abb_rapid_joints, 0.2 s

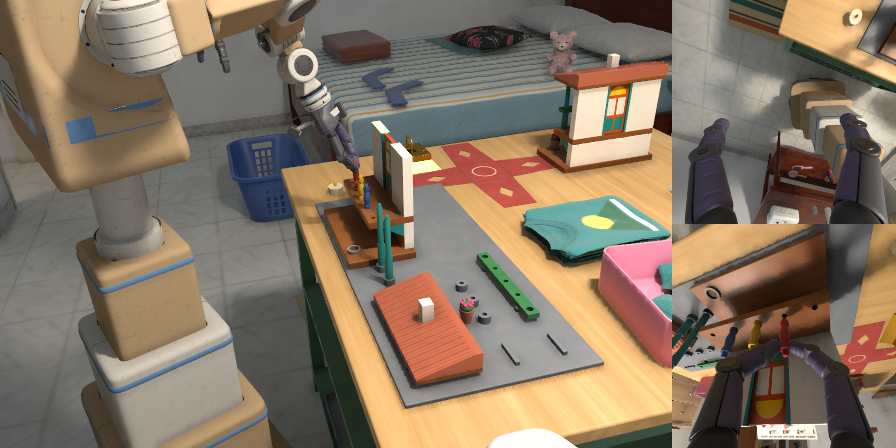R joints 96 -14 -127 71 -70 -3 130, 465 -107 939, 33 -27 -90, 67 74 2, 6, tips 0 -11 145, 0 12 146. L joints 123 44 -110 114 -84 22 -113, 358 309 1109, 0 0 -100, 0 -100 0, 126, tips 0 75 146, 0 -74 147. Torso joints 594. Base. Camera -229 -1121 1457, 47 75 -47, 82 -56 -7
T_ROB_R: MoveAbsJ [96.4,-14.5,-127.3,70.8,-69.6,-3.0,129.6], vmax, fine, tool0;
T_ROB_R: g_MoveTo 6.5;
T_ROB_R: Set_thumb [0.0,-10.6,145.4];
T_ROB_R: Set_index [0.0,12.4,146.3];
T_ROB_L: MoveAbsJ [122.9,44.2,-110.4,113.6,-83.6,22.0,-113.4], vmax, fine, tool0;
T_ROB_L: g_MoveTo 126.1;
T_ROB_L: Set_thumb [0.0,74.6,146.0];
T_ROB_L: Set_index [0.0,-74.1,146.5];
Set_torso [594.0];
Set_base [0.0,0.0,0.0];

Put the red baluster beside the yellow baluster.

T_ROB_R: MoveAbsJ [96.4,-13.8,-127.1,72.6,-69.3,-4.4,130.4], vmax, fine, tool0;
T_ROB_R: g_MoveTo 0.0;
T_ROB_R: Set_thumb [0.0,4.9,137.8];
T_ROB_R: Set_index [0.0,-10.0,134.7];
Set_base [0.1,0.2,0.0];
